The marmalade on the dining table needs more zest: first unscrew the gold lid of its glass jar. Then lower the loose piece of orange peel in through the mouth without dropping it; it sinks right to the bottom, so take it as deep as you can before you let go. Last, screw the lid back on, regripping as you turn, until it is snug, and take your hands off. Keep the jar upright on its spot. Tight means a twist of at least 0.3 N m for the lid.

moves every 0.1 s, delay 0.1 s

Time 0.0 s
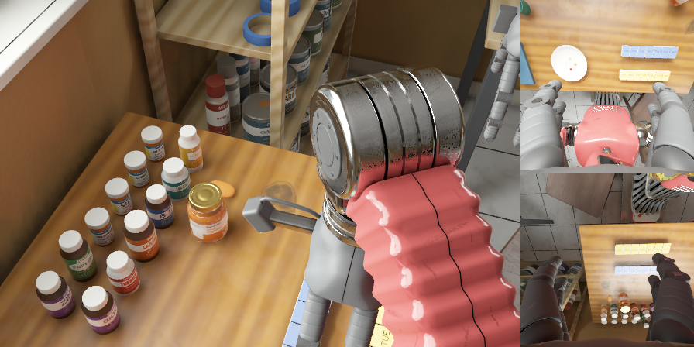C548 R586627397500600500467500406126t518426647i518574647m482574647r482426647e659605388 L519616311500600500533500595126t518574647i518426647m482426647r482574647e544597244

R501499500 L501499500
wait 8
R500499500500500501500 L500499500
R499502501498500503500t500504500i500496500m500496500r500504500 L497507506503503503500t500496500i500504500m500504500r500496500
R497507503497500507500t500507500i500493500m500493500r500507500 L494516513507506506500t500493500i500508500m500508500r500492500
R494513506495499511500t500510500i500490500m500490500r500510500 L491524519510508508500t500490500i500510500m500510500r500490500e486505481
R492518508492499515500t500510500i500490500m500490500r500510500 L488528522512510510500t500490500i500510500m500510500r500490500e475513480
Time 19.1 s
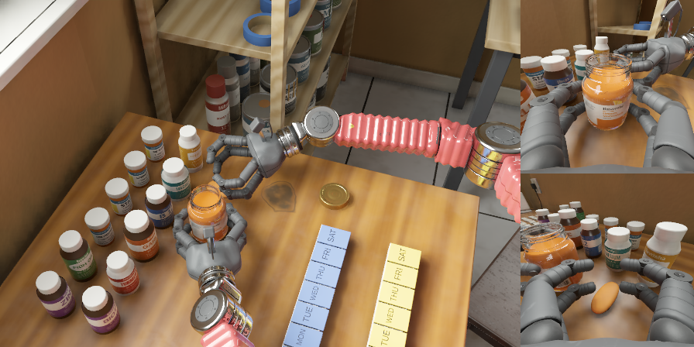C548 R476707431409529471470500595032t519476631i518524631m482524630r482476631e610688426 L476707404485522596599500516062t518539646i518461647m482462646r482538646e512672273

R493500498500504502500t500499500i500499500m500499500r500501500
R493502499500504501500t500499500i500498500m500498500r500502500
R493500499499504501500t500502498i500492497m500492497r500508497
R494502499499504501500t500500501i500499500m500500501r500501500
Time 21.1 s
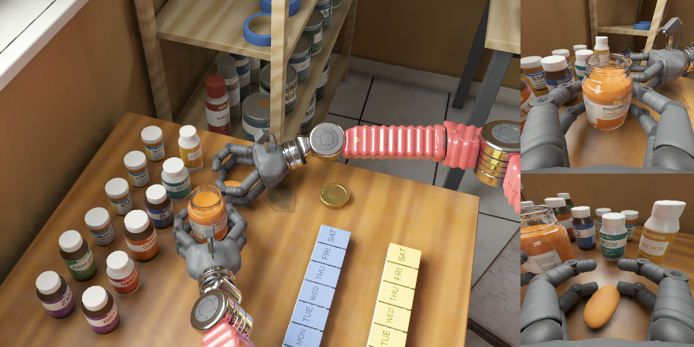C548 R480712432406529481480500598026t518479631i518521630m482521630r482479631e615686427 L476707404485522596599500516062t518539646i518461647m482462646r482538646e513672273

R529498505501499496500
R527498505501499496500
R523498504
R516498502500500498500
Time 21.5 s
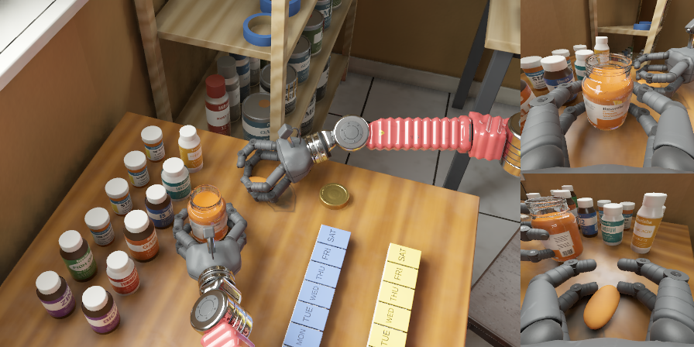C548 R492713434408535481480499598026t518479631i518521630m482521630r482479631e626682428 L476707404485522596599500516062t518539646i518461647m482462646r482538646e513672273

R510497501500500497500t500499500i500501500m500501500r500499500
R503492499502501492500t500495500i500505500m500505500r500496500
R498488500503503487500t500491501i500508500m500508500r500492500
R496486500503504483500i500508500m500508500r500492500
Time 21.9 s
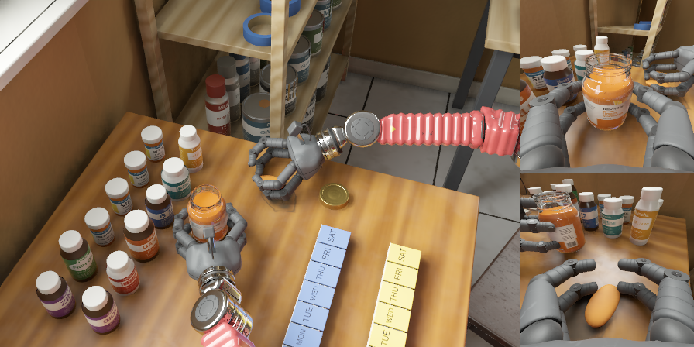C548 R497712435411541482480500598028t518478631i518522631m482522630r482478631e630679428 L476707405485522596599500516062t518539646i518461647m482462646r482538646e513672273

R498492501504506478500t500495500
R499495501505508474500e470482499
R500496501505509473500e465481497
R500496501505509473500e461482494
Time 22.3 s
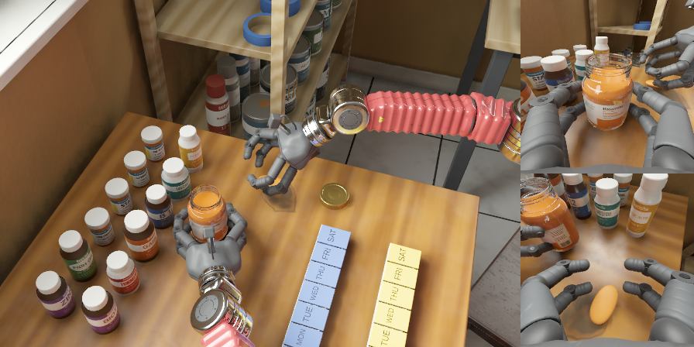C548 R496710435423563490486499599043t519470631i518530631m482530630r482470631e621673428 L476707404485522596599500516062t518539646i518461647m482462646r482538646e513672273

R500498500505508473500e455483491
R499499500505508473500
R499500500505508472500
R499499500505508472500
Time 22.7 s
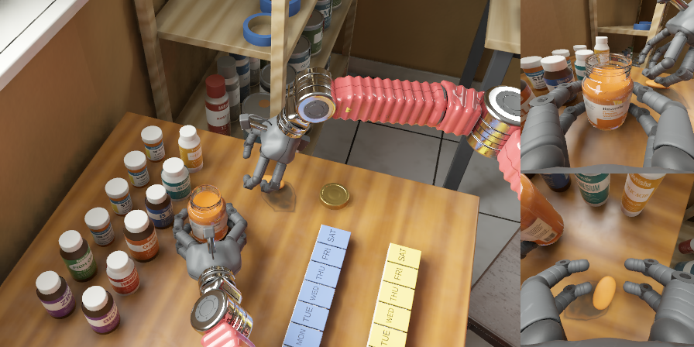C548 R497710436458591505500495600044t519470631i518530631m482530630r482470631e603665425 L476707404485522596599500516062t518539646i518461647m482462646r482538646e513672273

R499500500505508473500
R499500499504507476500
R500499498502504486500
hold
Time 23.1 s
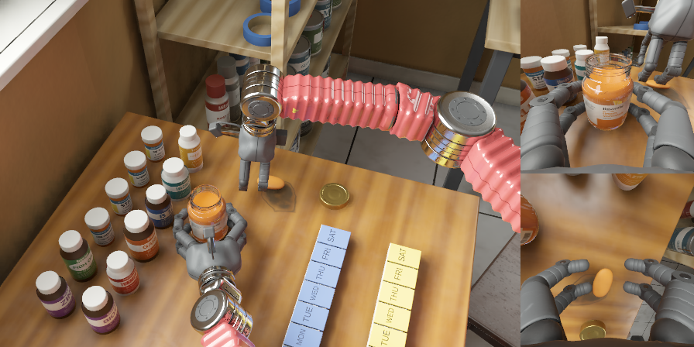C548 R497710437497599513508487599044t519470631i518530631m482530630r482470631e580660414 L476707404485522596599500516062t518539646i518461647m482462646r482538646e513672273

hold
hold
hold
R500502502491509502500
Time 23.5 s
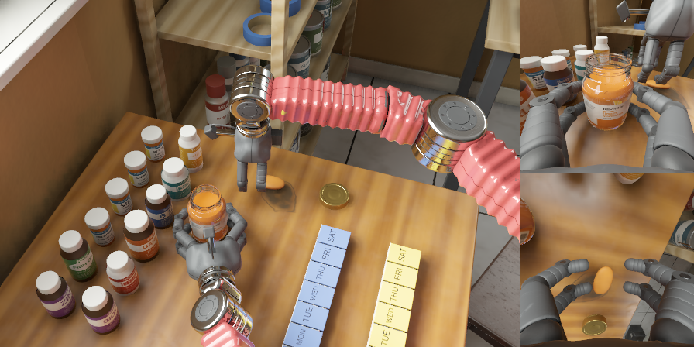C548 R498710437501599514509486599044t519470631i518530631m482530630r482470631e578660412 L476707404485522596599500516062t518539646i518461647m482462646r482538646e513672273

R499505504482519504500
R500509505481520504500
R500511503485517503500
R500513501492509502500
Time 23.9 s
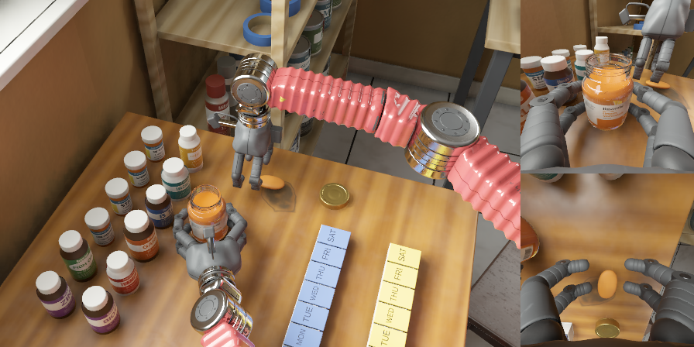C548 R497713438497600494529506595044t519470631i518530631m482530630r482470631e575663411 L476707404485522596599500516062t518539646i518461647m482462646r482538646e513672273

R501513500497503501500t500504500i500498500m500498500r500502500
R502509500t500507500i500495500m500495500r500505500
R501506500
Ri500495501m500495501r500505500
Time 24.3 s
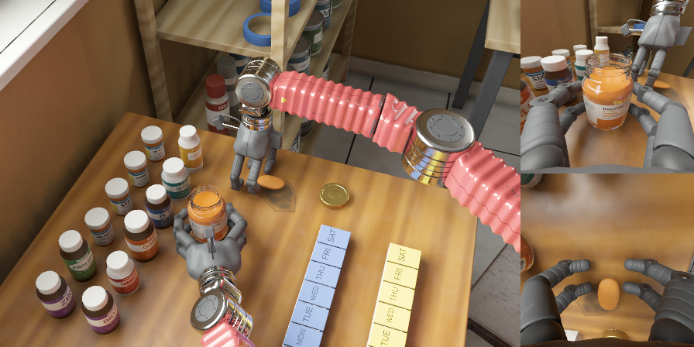C548 R497718438495599487537514592039t519473631i518529630m482529630r482471631e574666411 L476707404484522596599500516062t518539646i518461647m482462646r482538646e513672273

Ri500496501m500496501r500505500
Rt500501500i500496501m500496501r500505500
Rt500502500i500496501m500496501r500505500
Rt500503500i500496501m500496501r500505500
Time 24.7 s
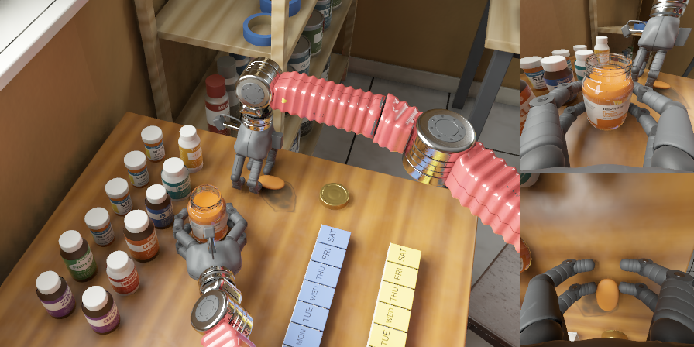C548 R497719438495599488537513592030t519477631i518523630m482523630r482478631e574666411 L476707404484522596599500516062t518539646i518461647m482462646r482538646e513672273

Rt500503500i500496501m500496501r500505500
R500502498t500503500i500496501m500501501r500501500
Rt500503500i500496501r500500499
Rt500504500i500496501
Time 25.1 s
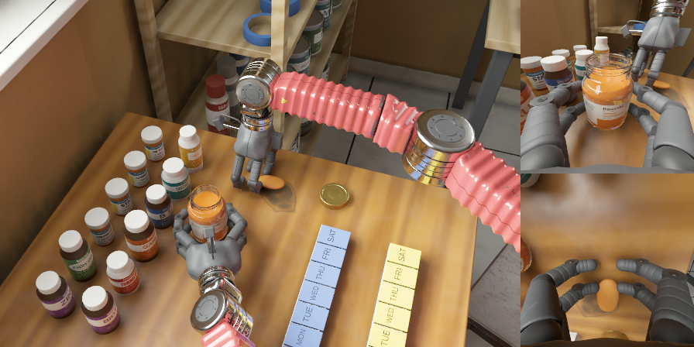C548 R497719438495599488537513592022t519480631i518519630m482521630r482481631e574666411 L476707404484522596599500516062t518539646i518461647m482462646r482538646e513672273

Rt500504500i500496501
Rt500504500i500496501
Rt500503500i500496501m500501502r500500501
Rt500503500i500496501
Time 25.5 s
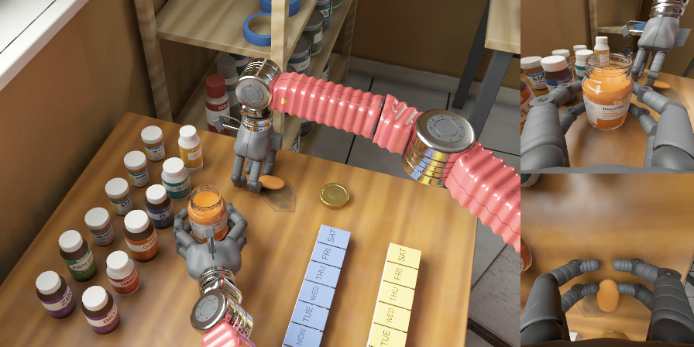C548 R497719438495599488537513592013t519485631i518514630m482521629r482480630e574666411 L476707404484522596599500516062t518539646i518461647m482462646r482538646e513672273

Rt500503500i500495501
Rt500503499i500495500
Rt500503500i500495500
Rt500503500i500496500
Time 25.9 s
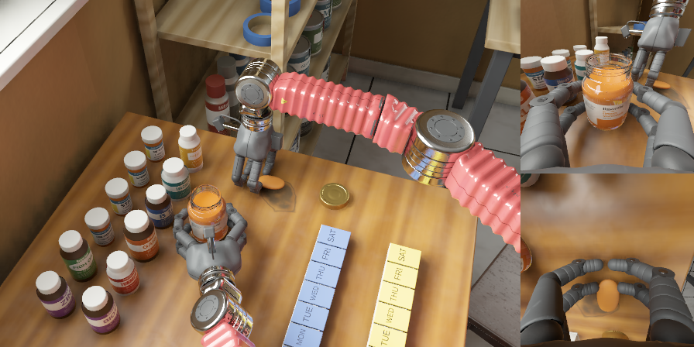C548 R497719438495599487537513592004t519488631i518508631m482521629r482480631e574666411 L476707404484522596599500516062t518539646i518461647m482462646r482538646e513672273

hold
Rt500503500
Rt500503500
Rt500503500
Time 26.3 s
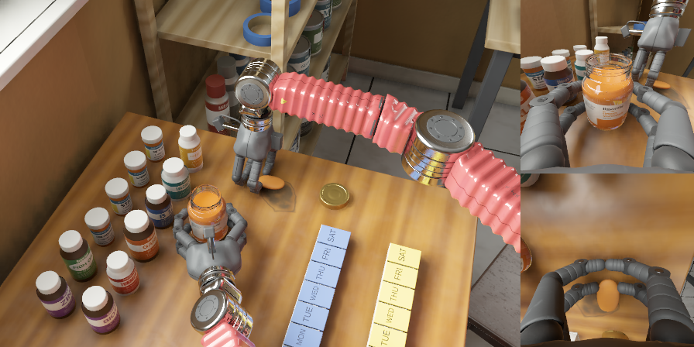C548 R497719438495599487537513592000t519491631i518505631m482521629r482480631e574666411 L476707404484522596599500516062t518539646i518461647m482462646r482538646e513672273

Rt500504500
Rt500500498i500497498m500499501r500503499
Rt500502496i500494496m500496499r500506497
hold
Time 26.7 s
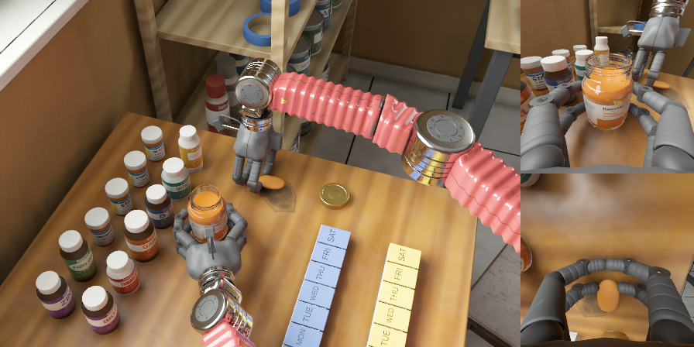C548 R497719438495599487537513592000t519493632i518505631m482522629r482481631e574666411 L476707404484522596599500516062t518539646i518461647m482462646r482538646e513672273

Rt500503498
Rm500496500
Ri500494497m500495499r500506498
Rt500504498i500493497m500494500
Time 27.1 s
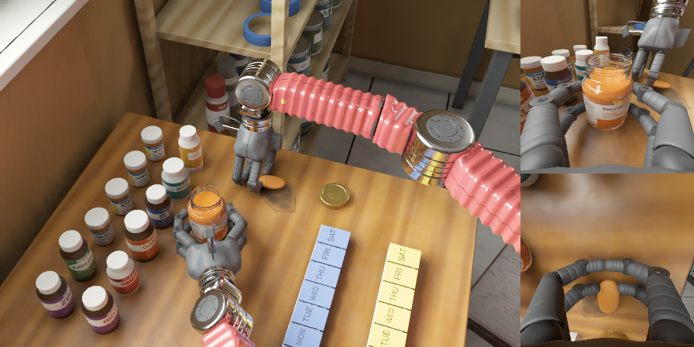C548 R497719438495599487537514592000t519492630i518504630m482521628r482482630e574666411 L476707404484522596599500516062t518539646i518461647m482462646r482538646e513672273

R500500499i500493496m500493499r500507497
R500496499t500505497i500492495m500492498r500508497
R500490499i500491495r500509496
R501482500t500506496i500491494m500491496
R501476500r500510495
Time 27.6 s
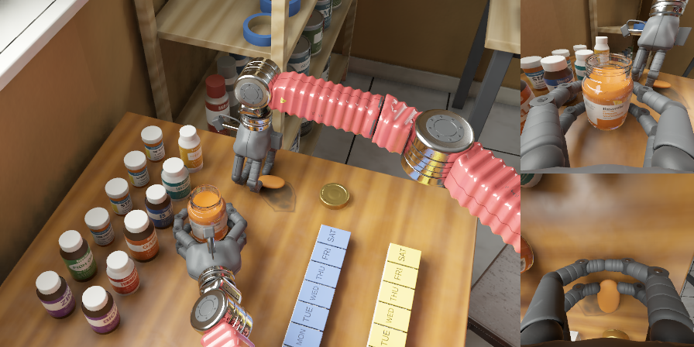C548 R497718438495599487537514592000t519492630i518503630m482521629r482482630e574666411 L476707405485522596599500516062t518539646i518461647m482462646r482538646e513672273

R501476500
R501477500
R501485499
hold
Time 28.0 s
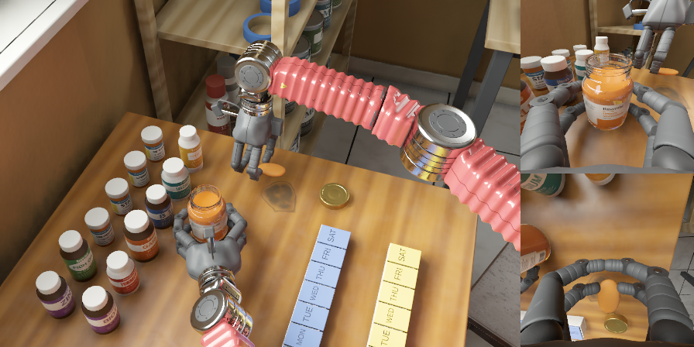C548 R497709438495599487537514592000t519492630i518503630m482521629r482482630e573661409 L476707405485522596599500516062t518539646i518461647m482462646r482538646e513672273

hold
hold
hold
hold
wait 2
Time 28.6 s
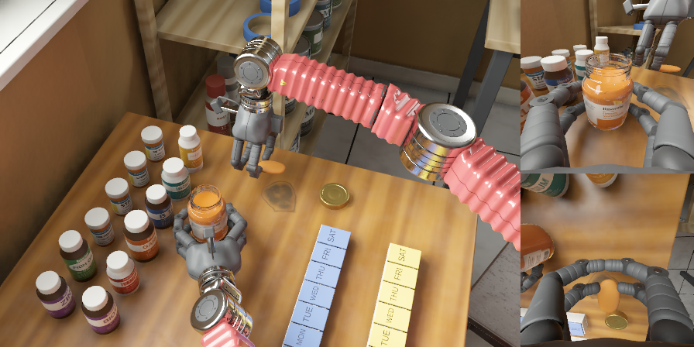C548 R497707438495599487536514592000t519492630i518503630m482521629r482482630e573660409 L476707405485522596599500516062t518539646i518461647m482462646r482538646e513672273

hold
hold
hold
hold
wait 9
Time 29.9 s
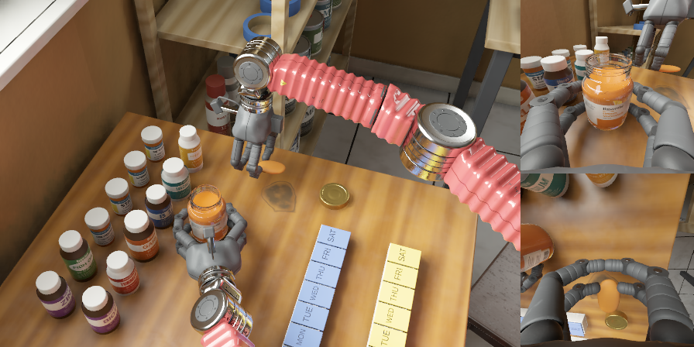C548 R497707438495599487536514592000t519492630i518503630m482521629r482482630e573661409 L476707405485522596599500516062t518539646i518461647m482462646r482538646e513672273

hold
hold
hold
hold
hold
hold
hold
hold
hold
hold
R501498500
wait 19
R500485497505496506500
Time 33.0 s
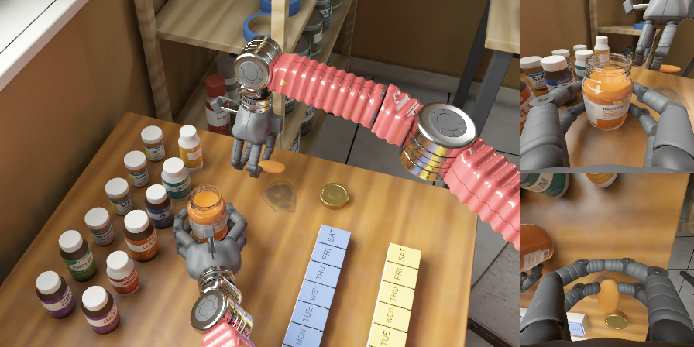C548 R497707438495599487536514592000t519492630i518503630m482521629r482482630e573661409 L476707405485522596599500516062t518539646i518461647m482462646r482538646e513672273

R498471494509491512500
R498459490513487516500
R495457487514486519500
R493459485510486524500e541493519
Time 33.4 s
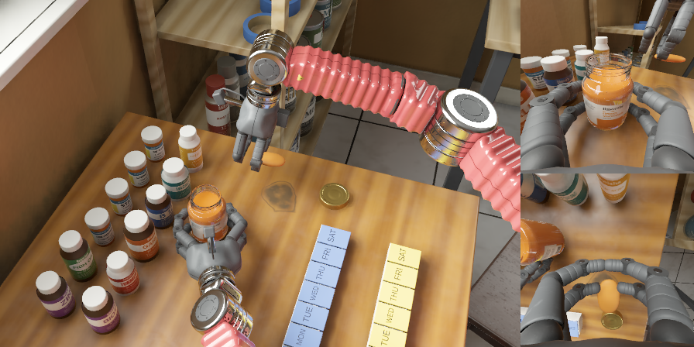C548 R496698436482598498524506597000t519492630i518503630m482521629r482482630e583657416 L476707405484522596599500516062t518539646i518461647m482462646r482538646e513672273

R493466485504487527500
R492472484500487529500
R490476483499487529500
R489477482499488530500
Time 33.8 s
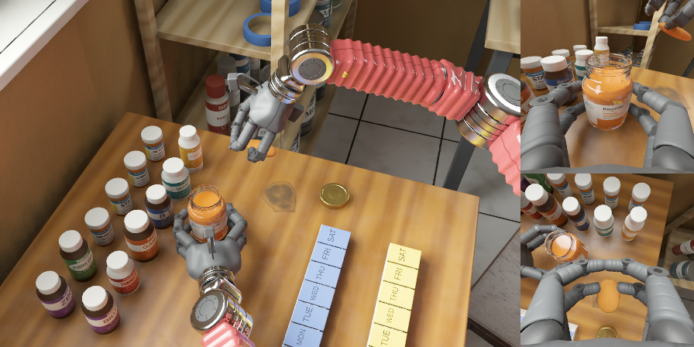C548 R491683430446584500504502600000t519492630i518503630m482521629r482482630e601658423 L476707405485522596599500516062t518539646i518461647m482462646r482538646e513672273

R488479480499488530500
R486484477498489530500
R483489475496491530500
R481495472494491530500
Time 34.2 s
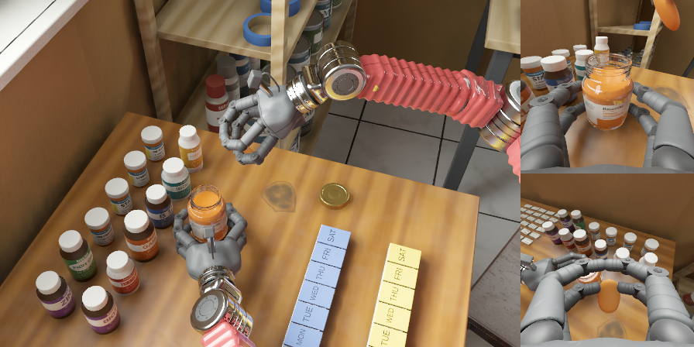C548 R484674421417554488486500599000t519492630i518503630m482521629r482482630e612665427 L476707404484522596599500516062t518539646i518461647m482462646r482538646e513672273

R480499471493492529500
R482501475494494525500
R486501481495496520500
R493501490497498511500
